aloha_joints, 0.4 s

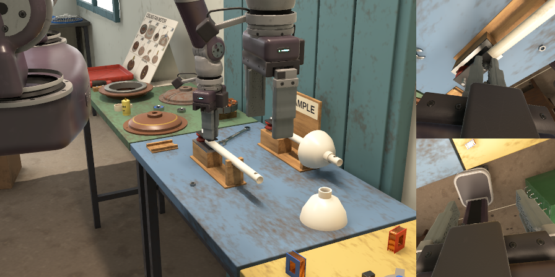R joints 0 19 16 116 0 30 0, 397 -191 1134, 0 0 -100, 0 -100 0, 94. L joints 24 57 31 67 1 25 -69, 464 365 913, 0 0 -100, -71 -71 0, 13. Torso joints 889. Camera 125 -855 1368, 25 90 -35, 96 -27 -2
[0.414, 0.995, 0.548, 1.163, 0.010, 0.435, -1.207, 0.13, 0.009, 0.325, 0.273, 2.017, -0.002, 0.527, -0.007, 1.00, 0.889]

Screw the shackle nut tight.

[0.413, 0.997, 0.547, 1.159, 0.006, 0.441, -1.666, 0.10, 0.009, 0.325, 0.273, 2.018, -0.002, 0.527, -0.007, 1.00, 0.889]
